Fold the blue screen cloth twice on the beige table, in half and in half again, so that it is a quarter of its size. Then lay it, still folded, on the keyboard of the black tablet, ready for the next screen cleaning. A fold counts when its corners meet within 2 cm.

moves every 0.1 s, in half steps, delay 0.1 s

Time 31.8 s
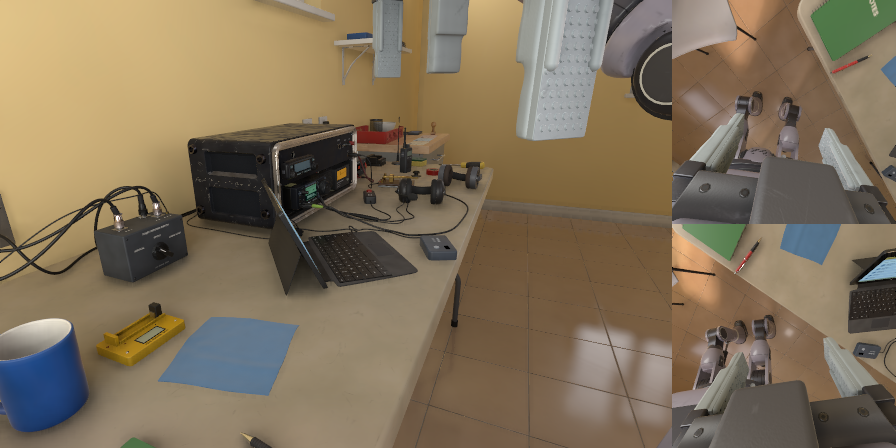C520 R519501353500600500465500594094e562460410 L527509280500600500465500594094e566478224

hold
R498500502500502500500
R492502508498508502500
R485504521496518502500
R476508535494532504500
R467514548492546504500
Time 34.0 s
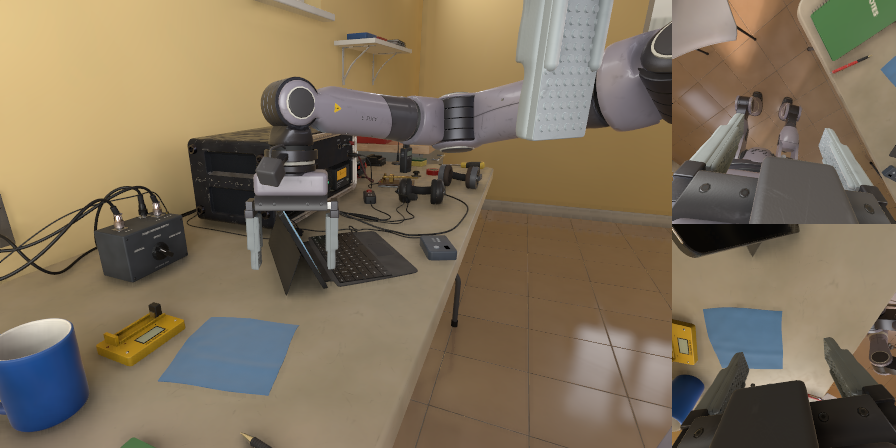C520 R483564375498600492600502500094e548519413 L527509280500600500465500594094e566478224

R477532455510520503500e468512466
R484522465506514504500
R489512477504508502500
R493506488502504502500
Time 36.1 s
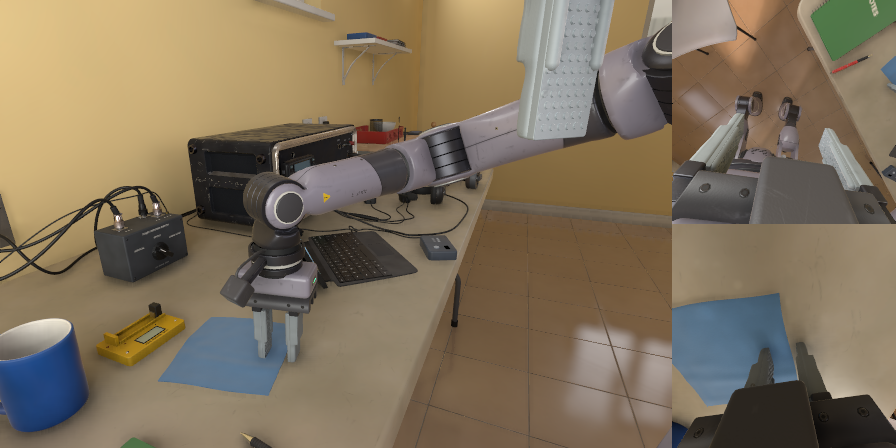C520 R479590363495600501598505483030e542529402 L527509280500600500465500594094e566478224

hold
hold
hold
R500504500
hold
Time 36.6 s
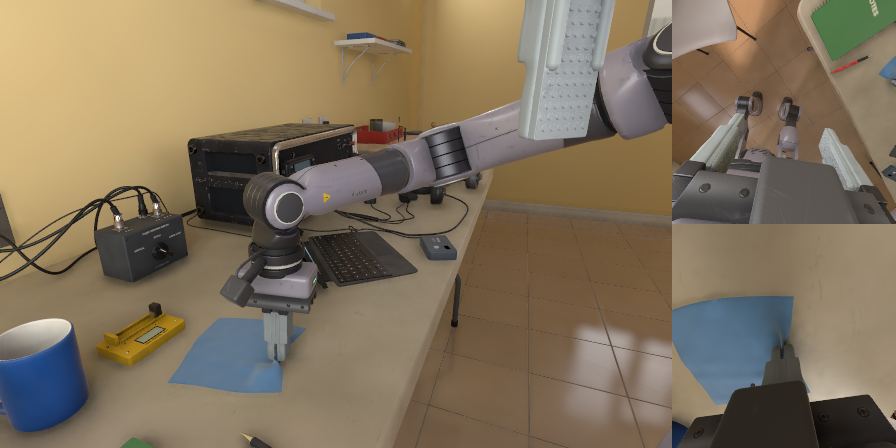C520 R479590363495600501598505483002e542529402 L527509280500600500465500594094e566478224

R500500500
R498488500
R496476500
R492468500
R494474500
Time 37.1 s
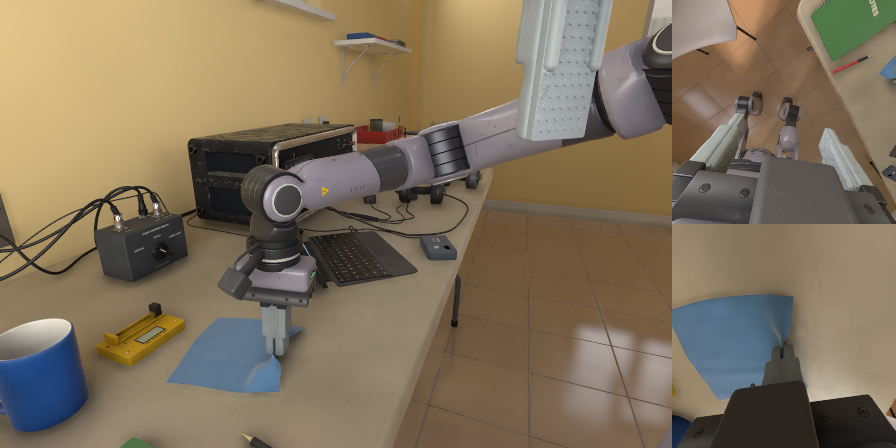C520 R479587363495600501598505483002e542528402 L527509280500600500465500594094e566478224

R496486500
R500496500
hold
hold
R482476503500500494500
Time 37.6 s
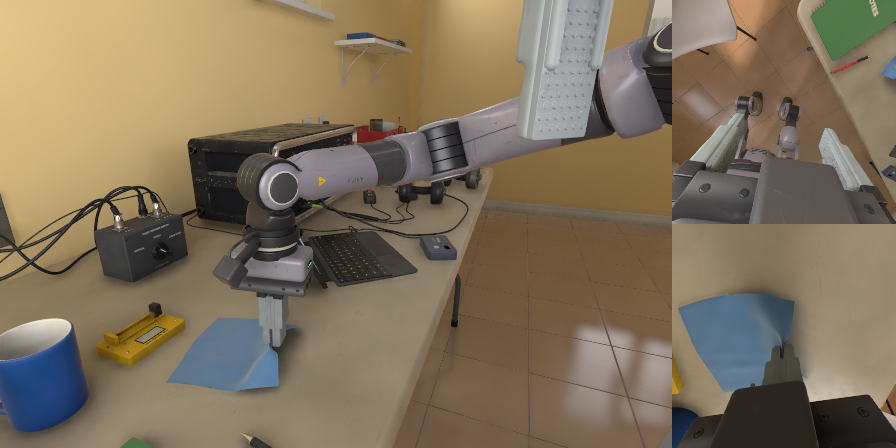C520 R478584363495600501598505483002e541527402 L527509280500600500465500594094e566478224

R462454508497500490500
R442454509
R436474510500500498500
R434496510
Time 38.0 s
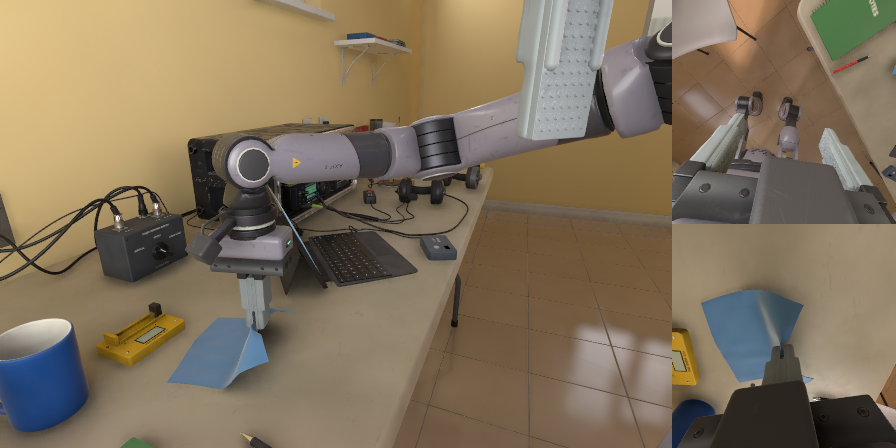C520 R471577365500600500598500482002e536525397 L527509280500600500465500594094e566478224

R434512510
R440528509
R450540509
R462550508
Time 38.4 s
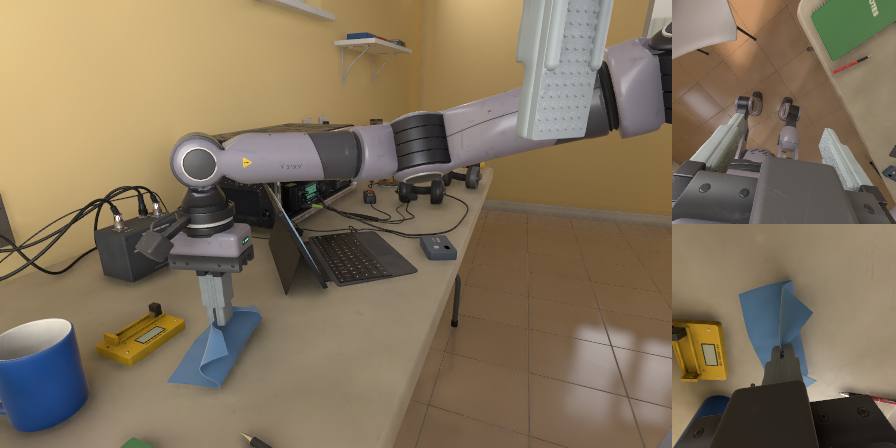C520 R458579366500600500598499482002e528523385 L527509280500600500465500594094e566478224

R472552508502500502516
R484536505
hold
hold
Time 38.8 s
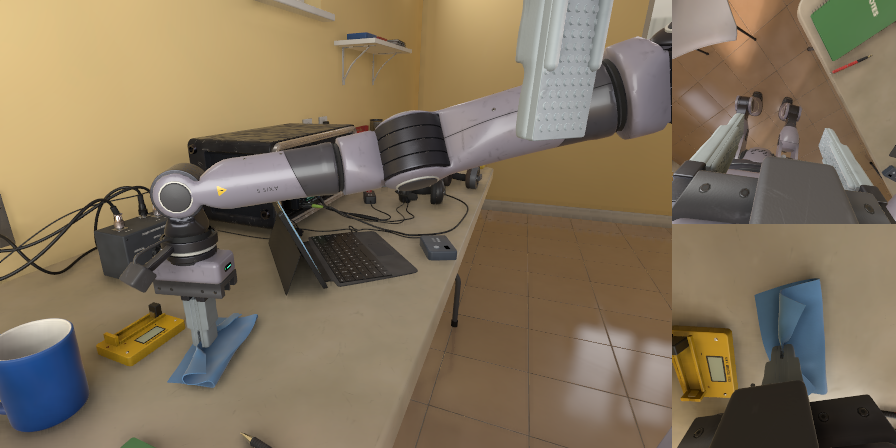C520 R452588368500600500598500482011e523523373 L527509280500600500465500594094e566478224

R498500500
R490498501500500504500
R480494503501500510500
R476490505501500512500
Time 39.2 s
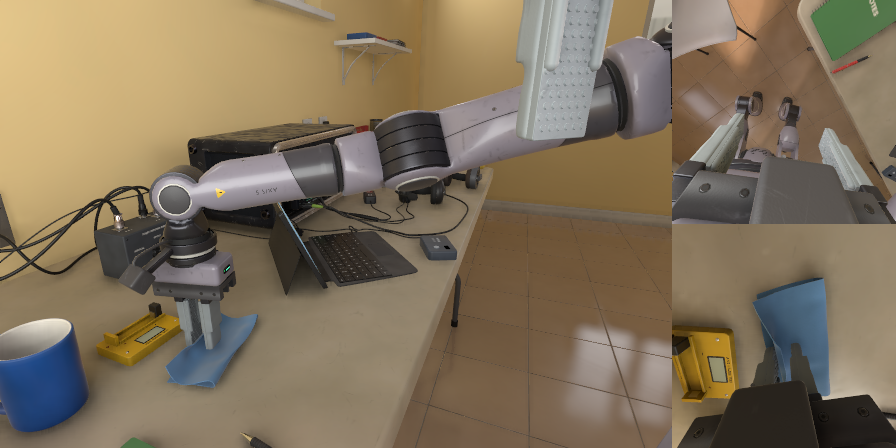C520 R451588368499600500598501482018e523522373 L527509280500600500465500594094e566478224

R478490505501500510500
R484498503500500508500
R492506500500500506500
R494514502500500506500
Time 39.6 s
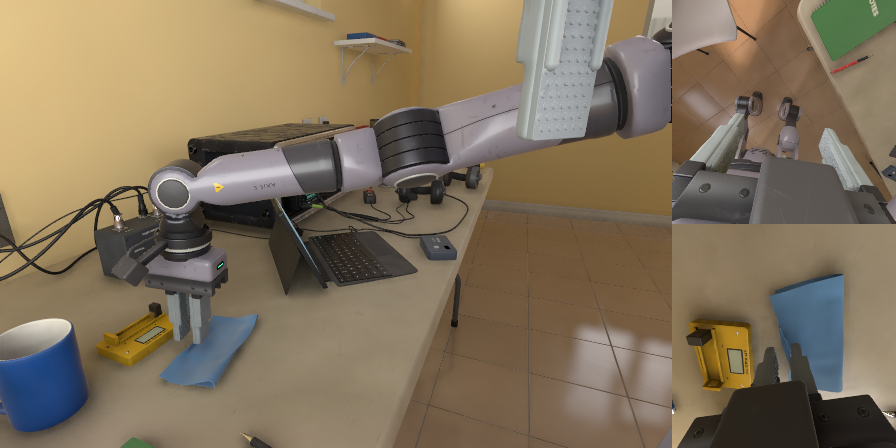C520 R447586369492600501598508482018e523522373 L527509280500600500465500594094e566478224

R494516502
R496512502500500504500
R498500500
R500486502500500498500
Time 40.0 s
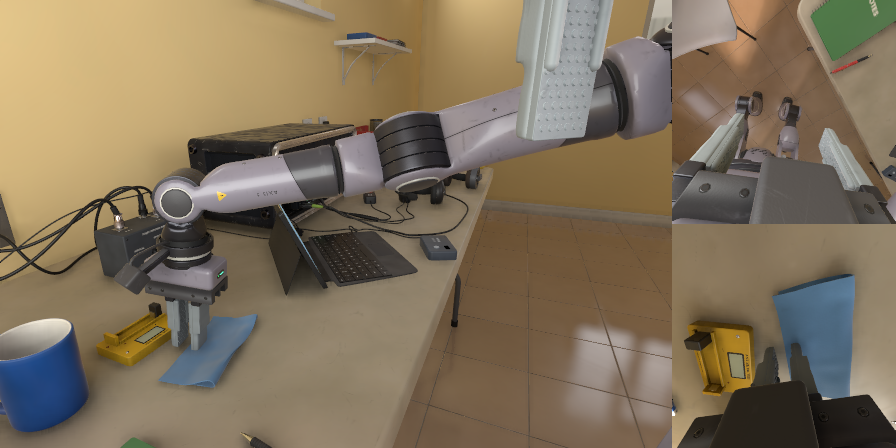C520 R446589369488599501598512483018e524523373 L527509280500600500465500594094e566478224

R502472500500500494500
R510464495499500490500
R516466495499500488500
R512478497
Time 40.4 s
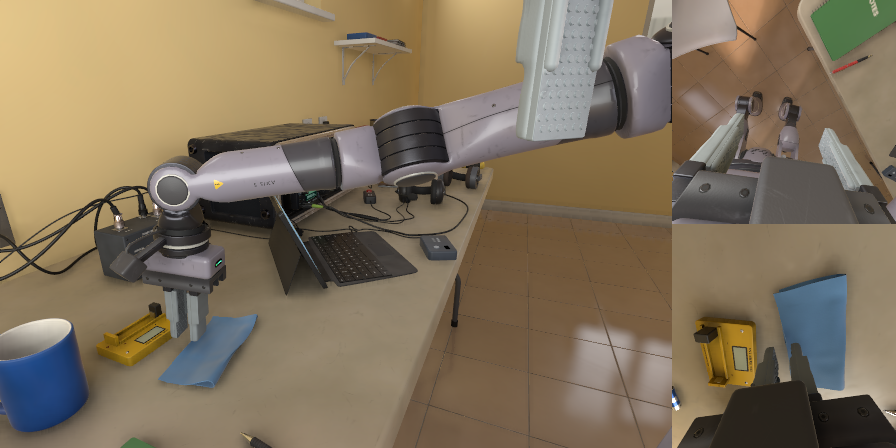C520 R447584369492600501598508483018e523521373 L527509280500600500465500594094e566478224

hold
hold
hold
R502498504500486498514
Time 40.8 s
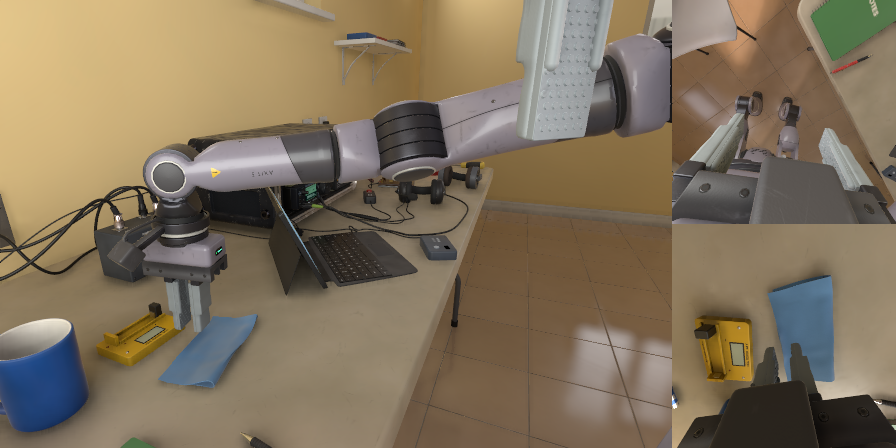C520 R448581369495600501598505482018e523520374 L527509280500600500465500594094e566478224

R507494510500472498500
R511492513500458500500
R513492517500446500500
R515494519500438500500
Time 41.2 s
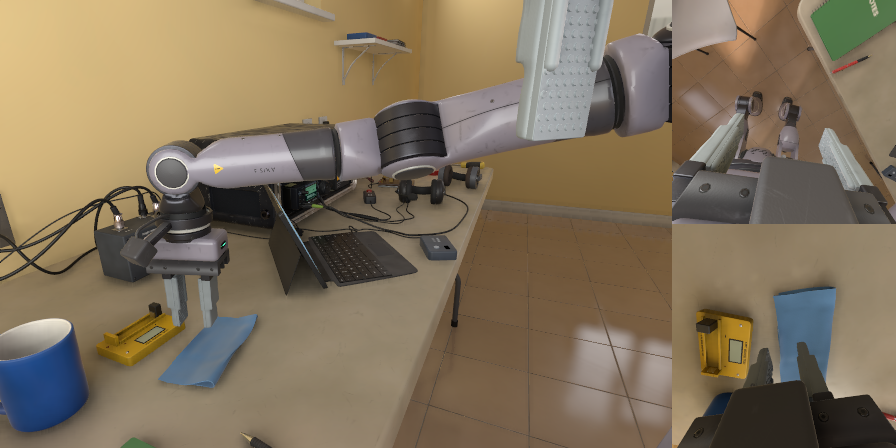C520 R449580370496600500600504500032e524520377 L527509280500600500465500594094e566478224

R515496521498436500500
R515498523498436500500
R515500523498434500500
R515502521500434500500
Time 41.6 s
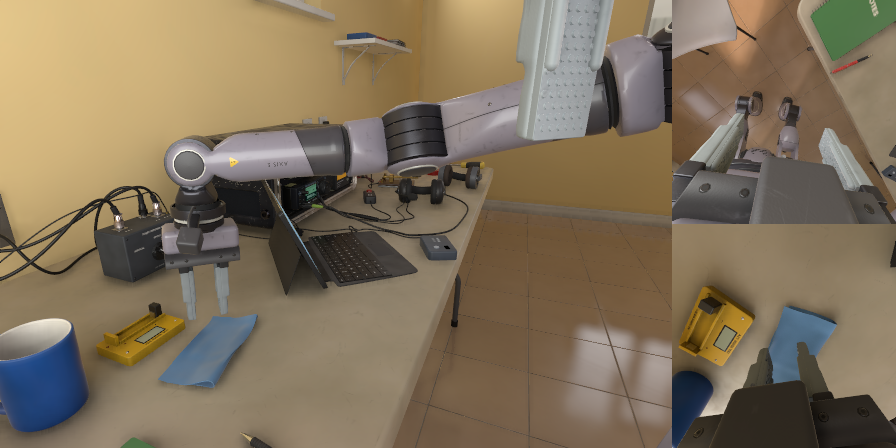C520 R453580374496600497590505544032e526520384 L527509280500600500465500594094e566478224

R515504521500434500500
R515506521498434500500
R515508523498436502500
R515508519498440502500
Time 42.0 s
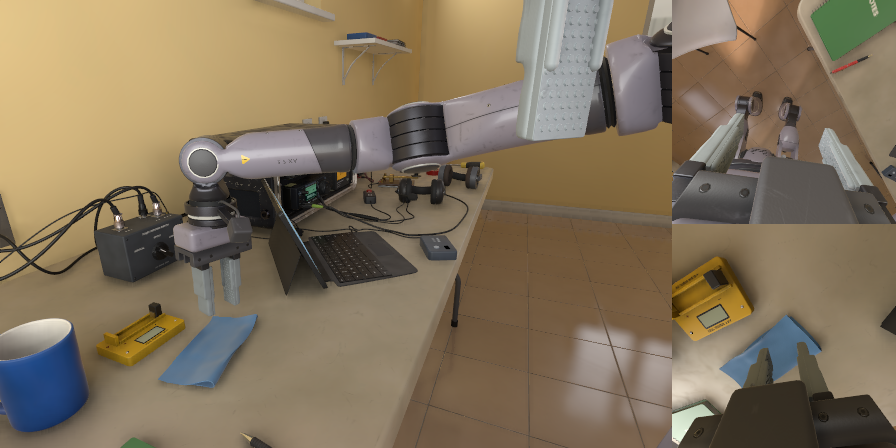C520 R456580379498600495559505580032e529520389 L527509280500600500465500594094e566478224

R513508517498446502500
R509508512498458502500
R504506508498470502500
R502504504500482500500
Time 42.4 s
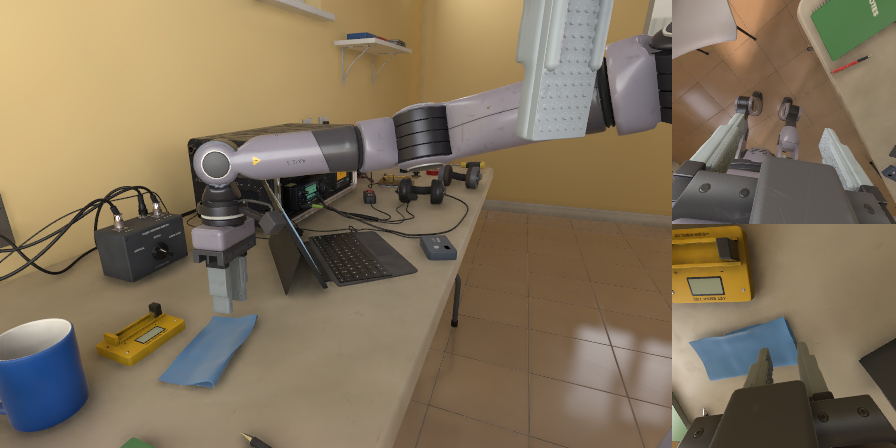C520 R459582382498600493525507597032e531521393 L527509280500600500465500594094e566478224

R502502502500494500500
hold
R500500500
R498502500
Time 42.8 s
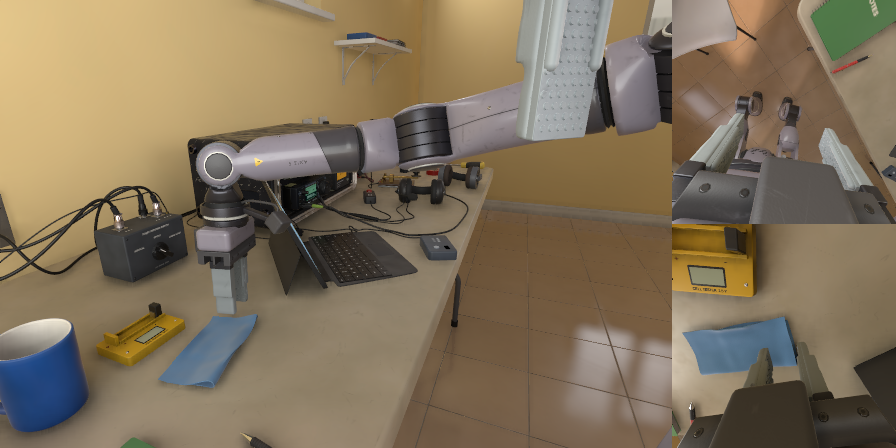C520 R459582383498600492517508598032e531521393 L527509280500600500465500594094e566478224

R490516503
R484530505500498500500
R488532503
R494524500
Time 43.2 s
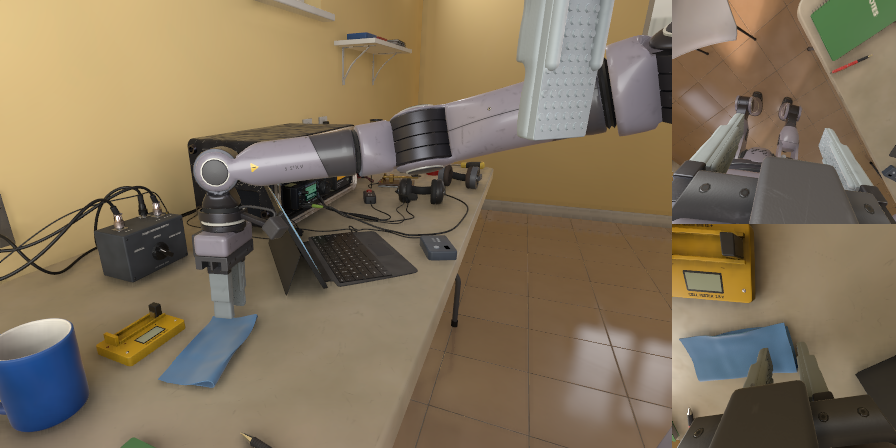C520 R457586383498600492517508598032e530522390 L527509280500600500465500594094e566478224

R500518500
R500514500
hold
hold
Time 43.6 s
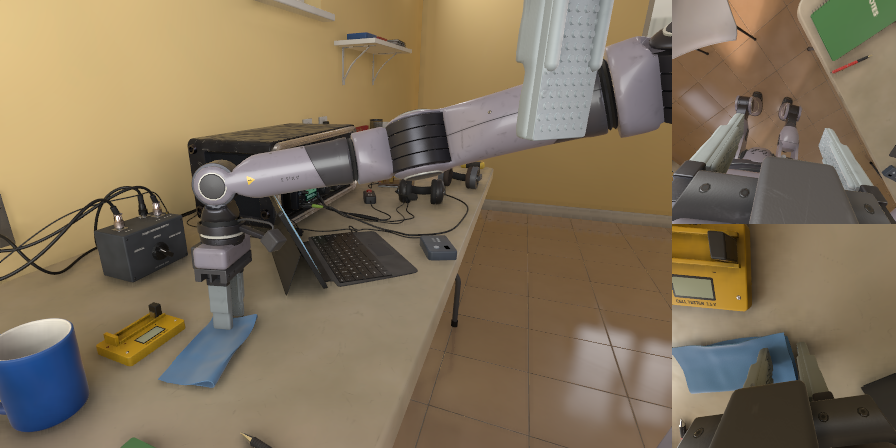C520 R457590383498600492517508598032e529523387 L527509280500600500465500594094e566478224

hold
R498504498500500500468
hold
hold
hold
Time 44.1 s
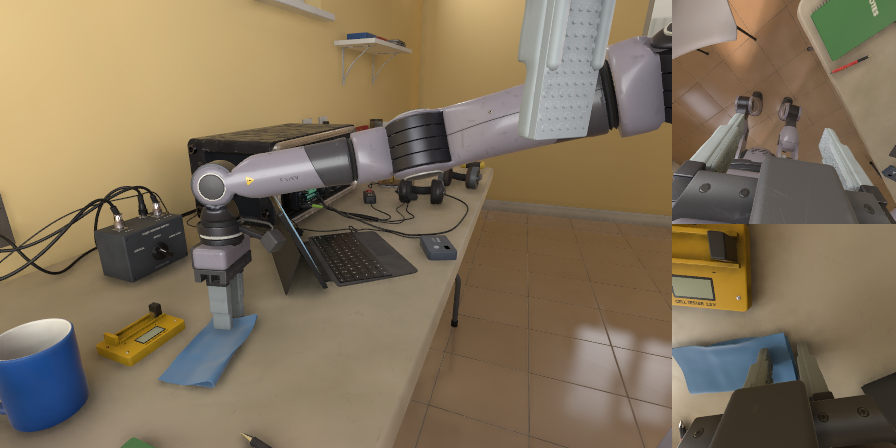C520 R457590383499600493517507598032e528523387 L527509280500600500465500594094e566478224

R502504502
hold
R502498502
R502490500
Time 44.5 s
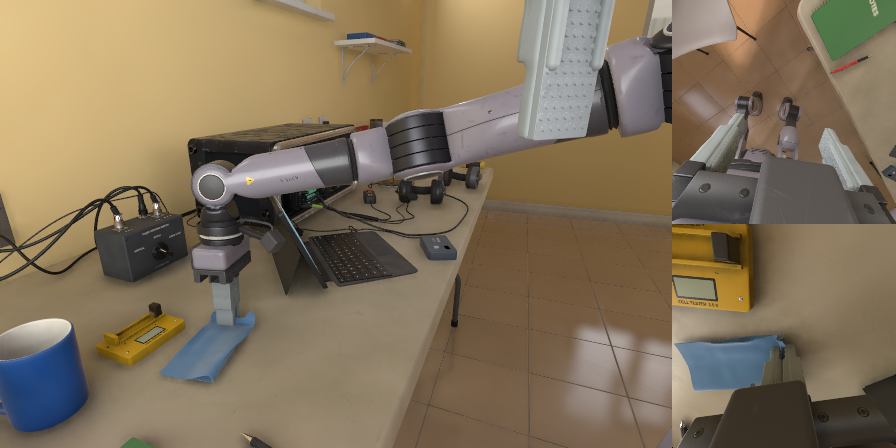C520 R456590383498600492516508598005e528523387 L527509280500600500465500594094e566478224

R500478498
R498468494
R498472494
hold
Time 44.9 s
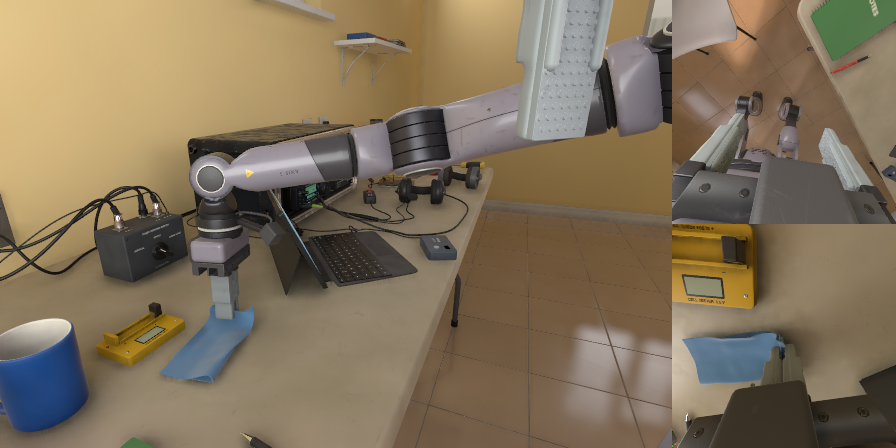C520 R456586383498600492517508598005e529521388 L527509280500600500465500594094e566478224

R500498498
hold
hold
hold
R497472480510500497500
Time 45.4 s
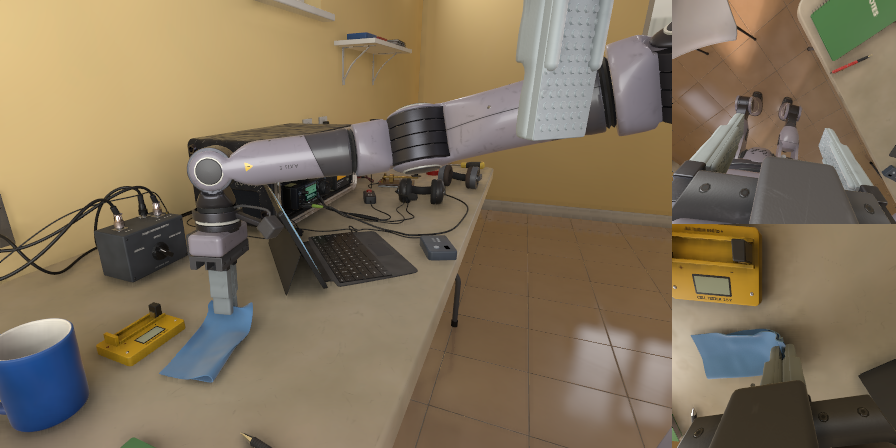C520 R456584382498600492517508598005e529521389 L527509280500600500465500594094e566478224

R495448456518500497500
R492446436516500497500
R492466432510500497500
R490490430508500498500
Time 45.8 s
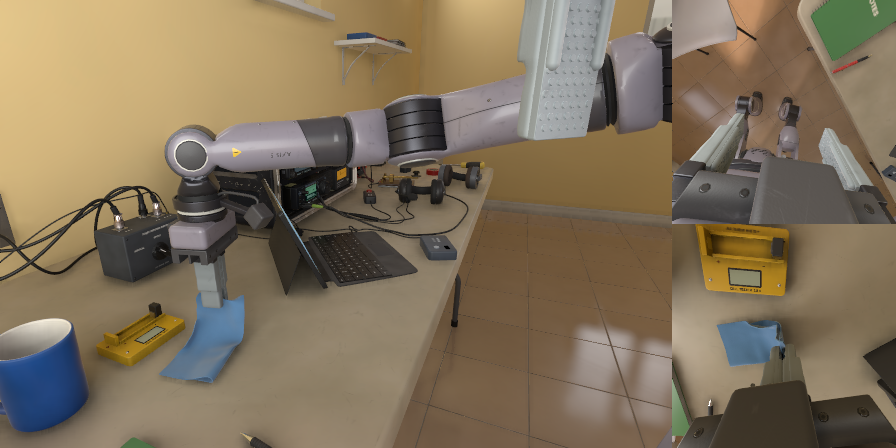C520 R455575373500600502517498599005e527518386 L527509280500600500465500594094e566478224

R492508432508500500500
R493530440508500500500
R491546448506500500500
R490554461506500500500
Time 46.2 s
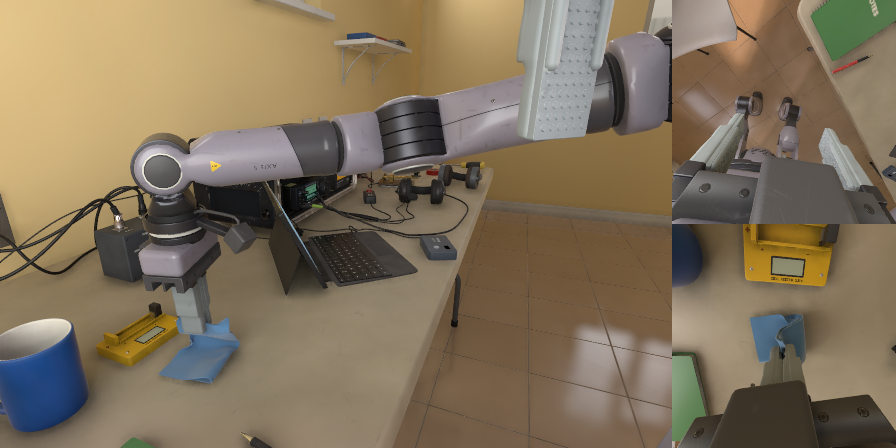C520 R453579359501600507517493598005e523518375 L527509280500600500465500594094e566478224

R492550472504500502515
R495532486502500502513
hold
hold
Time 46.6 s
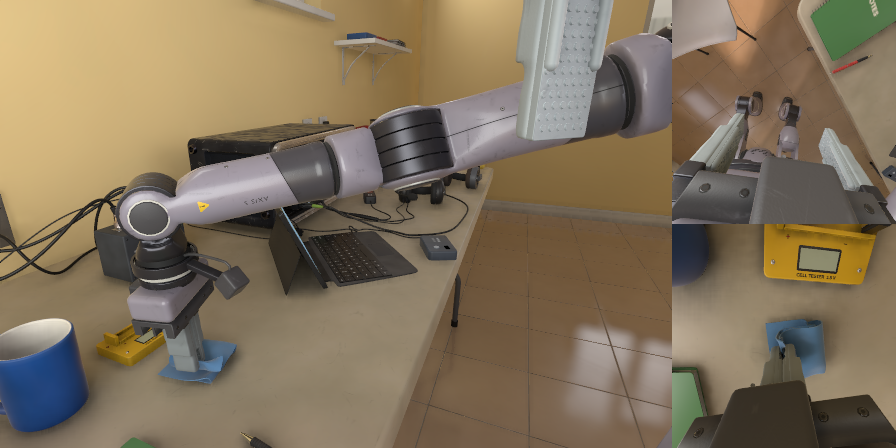C520 R452587354501600509517491598005e521521365 L527509280500600500465500594094e566478224

hold
R500500500
R500500498
R499498490498500502500
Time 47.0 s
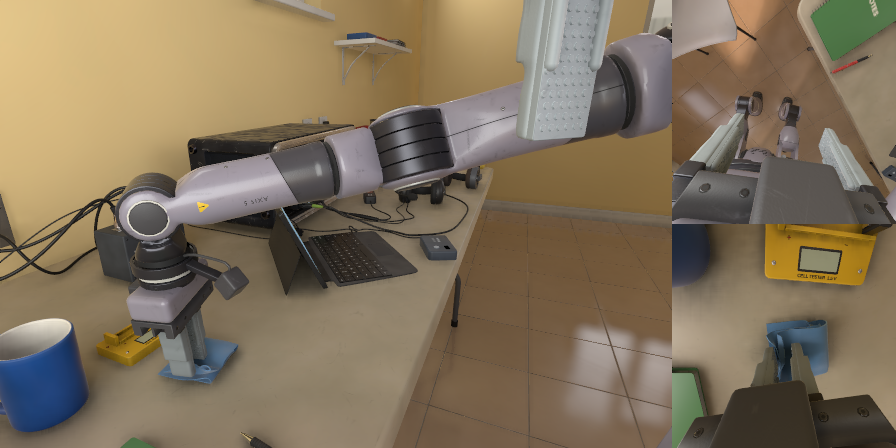C520 R452587354501600509517491598018e521521365 L527509280500600500465500594094e566478224

R497494482494500502500
R497494484492500500500
R497492488492500498500
R498498492494500500500
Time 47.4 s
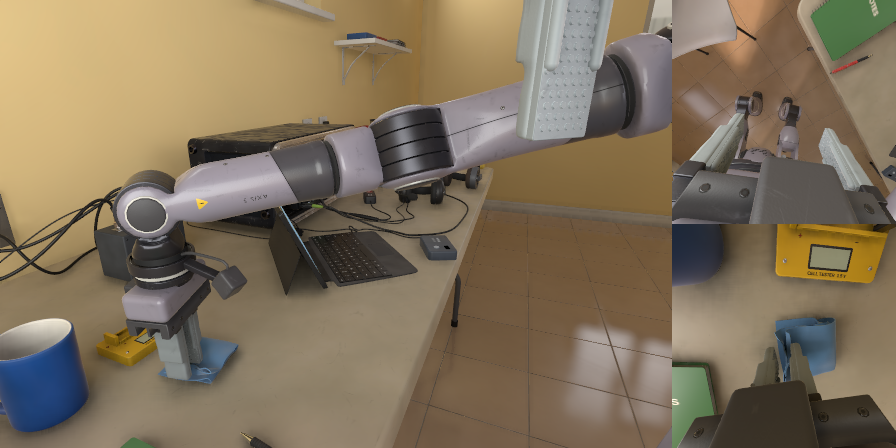C520 R452586352500600506517494598018e521520365 L527509280500600500465500594094e566478224

R498506494494500500500
R500516496494500502500
R500518494494500502500
R500514496496500502500
